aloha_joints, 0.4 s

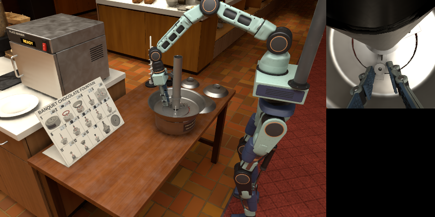R joints 5 66 23 77 -25 56 -161, 546 88 139, -23 -2 -97, -10 100 0, 31. Torso joints 451. Base. Camera 151 1313 923, 27 -80 -54, -95 -33 1
[0.086, 1.145, 0.400, 1.345, -0.432, 0.975, -2.811, 0.22, 0.451, 0.000, 0.000, 0.000]

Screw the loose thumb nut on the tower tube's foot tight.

[0.087, 1.147, 0.400, 1.342, -0.431, 0.976, -2.810, 0.11, 0.451, 0.000, 0.000, 0.000]
